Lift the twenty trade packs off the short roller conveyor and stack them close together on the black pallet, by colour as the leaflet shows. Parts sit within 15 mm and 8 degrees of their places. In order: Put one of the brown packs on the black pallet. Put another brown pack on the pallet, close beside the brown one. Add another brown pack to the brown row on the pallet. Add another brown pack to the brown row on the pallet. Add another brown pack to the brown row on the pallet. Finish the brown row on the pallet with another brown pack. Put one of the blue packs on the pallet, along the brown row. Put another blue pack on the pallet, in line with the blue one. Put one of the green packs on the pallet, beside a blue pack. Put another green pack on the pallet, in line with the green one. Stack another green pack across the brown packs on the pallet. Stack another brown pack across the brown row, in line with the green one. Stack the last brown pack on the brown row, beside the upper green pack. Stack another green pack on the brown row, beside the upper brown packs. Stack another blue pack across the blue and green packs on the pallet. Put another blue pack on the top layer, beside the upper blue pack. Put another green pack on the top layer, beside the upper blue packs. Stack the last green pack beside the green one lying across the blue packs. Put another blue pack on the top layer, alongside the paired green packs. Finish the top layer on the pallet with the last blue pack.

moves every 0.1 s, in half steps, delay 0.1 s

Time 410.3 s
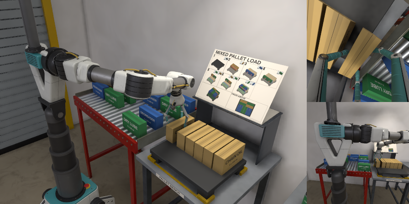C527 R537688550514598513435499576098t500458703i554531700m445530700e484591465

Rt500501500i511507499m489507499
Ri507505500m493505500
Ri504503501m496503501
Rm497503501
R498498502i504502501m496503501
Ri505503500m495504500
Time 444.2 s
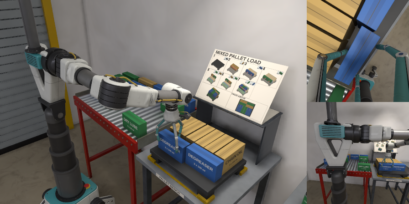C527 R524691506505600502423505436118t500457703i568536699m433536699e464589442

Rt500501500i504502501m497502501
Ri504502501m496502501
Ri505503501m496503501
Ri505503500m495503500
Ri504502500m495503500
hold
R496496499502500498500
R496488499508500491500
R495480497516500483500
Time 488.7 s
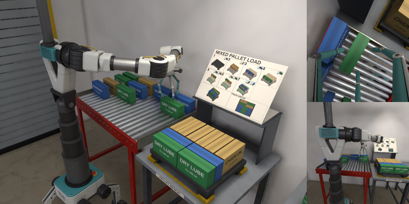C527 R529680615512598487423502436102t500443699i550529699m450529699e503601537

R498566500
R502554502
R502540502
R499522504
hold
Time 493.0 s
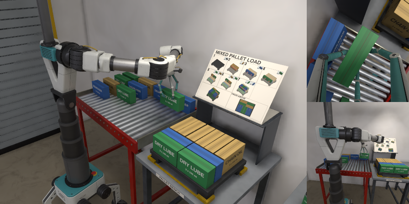C527 R528674608513598488423502436077t500458703i541521699m459521699e502598527

R474436382
R478434379
R481438377
R489446375500498500500
R496458372
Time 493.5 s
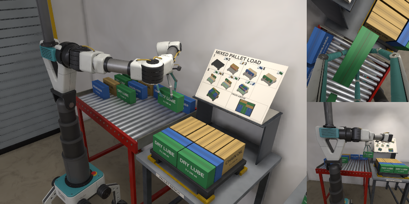C527 R523661582513598488423503436077t500458703i541521699m459521699e493592501

R507472369
R517484369
R530492369
R541494372e433492421
R553494376
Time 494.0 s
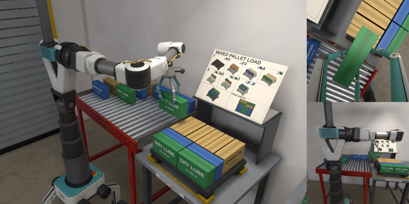C527 R527657553513598488424502436076t500458703i541521699m459521699e478588480

R564494383
R576496391
R587496398
R595494408500498498500
R602494415
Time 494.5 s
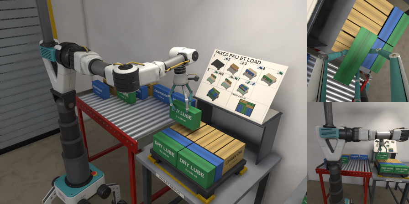C527 R544657528512599488423502436075t500457703i539520699m460521699e472587473

R610494425
R614494432
R619494439499500496500
R622494446
R620494454
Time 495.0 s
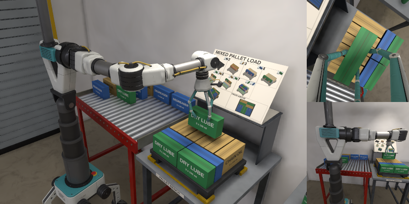C527 R570657512512599489424502435075t500457703i539520699m460521699e480588482

R616494463
R598494473
R571494482
R539492492
hold
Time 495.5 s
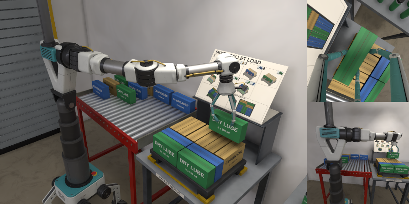C527 R592657505513599490424503435075t500457703i539520699m460521699e493590501

hold
hold
hold
R491504502500500500500
R490514500502500502500
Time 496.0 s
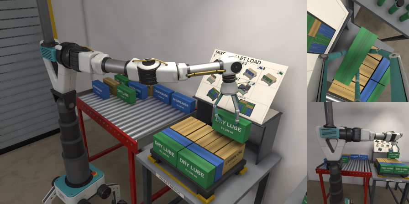C527 R594657504514598489424503435075t500457703i539520699m460521699e493590501

R492526500501500504500
R494528501
R493526503
R492516500
R492506500
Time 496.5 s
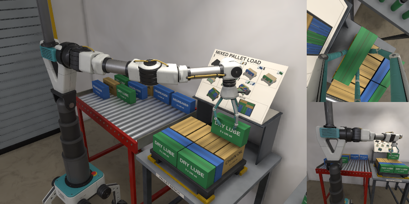C527 R593664505511599489424501435075t500457703i539520699m460521699e494592503

R492498500502500498500
hold
hold
hold
Rt500501500i512507500m488507500
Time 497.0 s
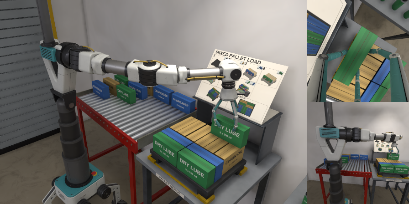C527 R593665504512599490424502435075t500457703i539520699m460521699e494593502

Rt500499500i517510500m483510500
Rt500499500i517509500m483509500
Rt500499500i517509498m483509498
R494500501i510507499m491506499
Ri504504500m497503500
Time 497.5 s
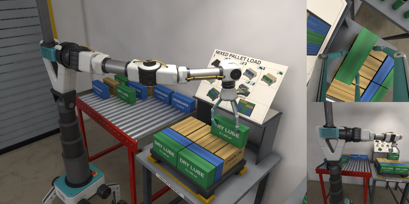C527 R593664505512599490424502435108t500457703i560532698m439533699e494593502

Ri498501501m502500501
Rm503499501
Ri498500501
hold
hold
R496480499t500486496i489493500m511494500
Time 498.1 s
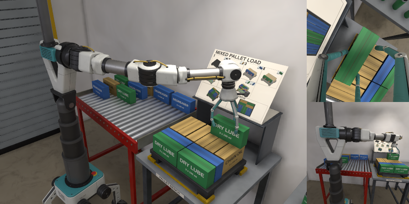C527 R593665505512599490424502435109t500457703i560535699m439534699e494593502

R496460499i489494500
R489436504
R479424512m503499500
R456430525t500499500
R432448541500500502500
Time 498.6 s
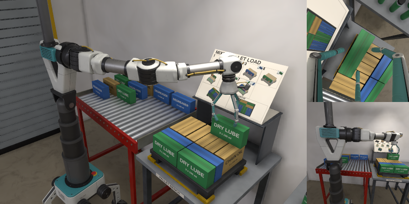C527 R591653506512599490424503435102t500443699i550529699m450529699e492590499

R408472556
R394490568502500502500
R386502576
R383508580503500505500
R384512584
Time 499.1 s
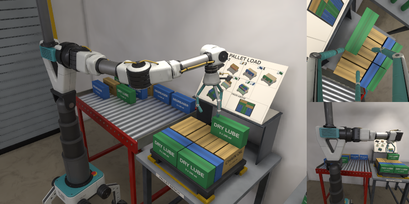C527 R569651521512599490424502435102t500443699i550529699m450529699e482588484

R390514587503500505500
R391516590503500505500
R395516592505500505500
R397518593
R400516596
